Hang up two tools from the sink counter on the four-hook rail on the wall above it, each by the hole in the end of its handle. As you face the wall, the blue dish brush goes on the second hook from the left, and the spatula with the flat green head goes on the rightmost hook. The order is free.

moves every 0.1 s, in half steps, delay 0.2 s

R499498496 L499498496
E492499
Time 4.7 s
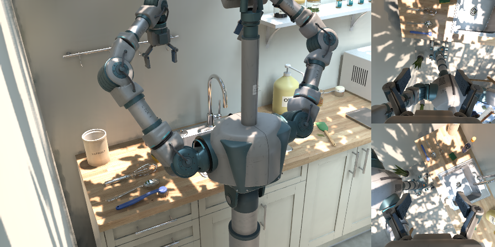C528 R548608623456590496499504600096e626614608 L471621592500600500589500545096e441606529

E473498
E444495
E413493
E384490
E362488
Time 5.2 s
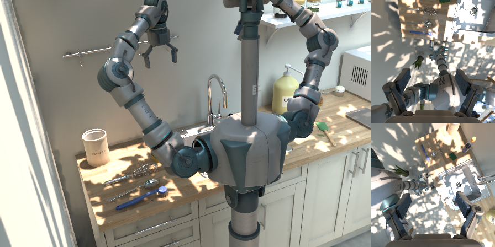C528 R548608623456590496499504600096e626614608 L470621592500600500589500545096e441606529

R500496496 E348487
E343487
E347487
E360488
E381490
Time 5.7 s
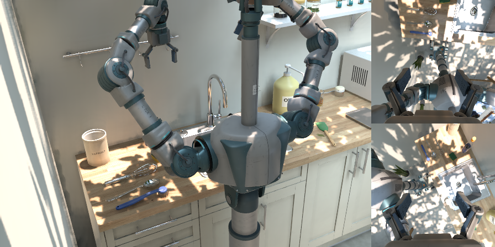C528 R548608623456590496499504600096e626614608 L471621592500600500589500545096e441606529

E410492
E443495
hold
hold
hold
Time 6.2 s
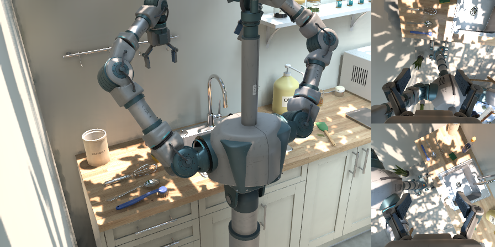C528 R548608623456590496499504600096e626614608 L471621592500600500589500545096e441606529

hold
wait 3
B499499502
B497497508
B495494515
B493490521
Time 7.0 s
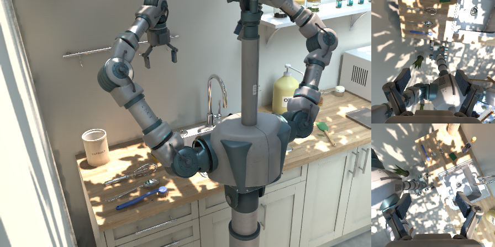C528 R547608623456590496498504600096e626614609 L470621591500600500589500546096e441606527

B491487528
B489484535
B487481541
B485479547
B483476553
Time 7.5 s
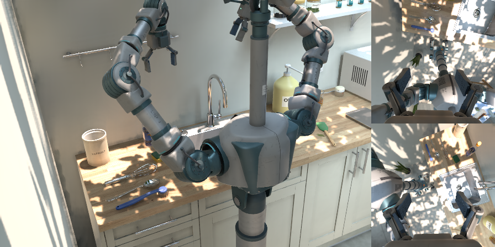C528 R544608621457590491486504599096e625614617 L472621580500600500583500556096e451606514

B481474559
B480472563
B479469568
B479468571
B477466574
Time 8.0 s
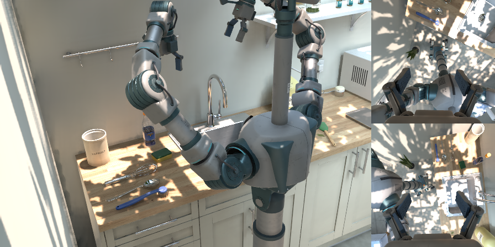C528 R541608618460590482466504594096e622614629 L479621563500600500570500572096e469606497

B476464577
B476464579
B475463582
B474462583
B475462583
